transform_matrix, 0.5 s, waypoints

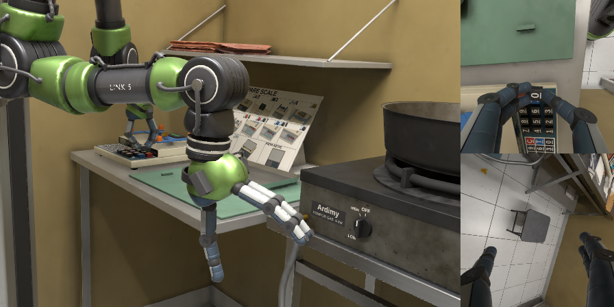R 334 -397 150, 48 -34 -81, 66 -47 59, 126, tips 0 -75 146, 12 74 147, -12 74 147. L 173 612 90, 9 3 -100, -93 -36 -10, 15, tips 0 15 145, 12 -18 146, -12 -17 147. Base. Camera 185 -1006 423, 17 96 -21, 99 -16 5
right matrix: 0.576 0.661 0.481 0.334 0.817 -0.468 -0.336 -0.397 0.002 0.587 -0.810 0.150; gripper: 0.126; thumb: 0.000 -0.075 0.146; index: 0.012 0.074 0.147; middle: -0.012 0.074 0.147
left matrix: 0.356 -0.930 0.095 0.173 -0.934 -0.355 0.026 0.612 0.009 -0.098 -0.995 0.090; gripper: 0.015; thumb: 0.000 0.015 0.145; index: 0.012 -0.018 0.146; middle: -0.012 -0.017 0.147
base: 0.000 0.000 0.000

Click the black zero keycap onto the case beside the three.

right matrix: 0.577 0.662 0.478 0.334 0.817 -0.468 -0.337 -0.397 0.001 0.585 -0.811 0.150
left matrix: 0.516 -0.853 0.079 0.143 -0.857 -0.514 0.040 0.631 0.006 -0.088 -0.996 0.069; gripper: 0.002; thumb: 0.000 0.011 0.144; index: 0.012 -0.014 0.145; middle: -0.012 -0.013 0.146
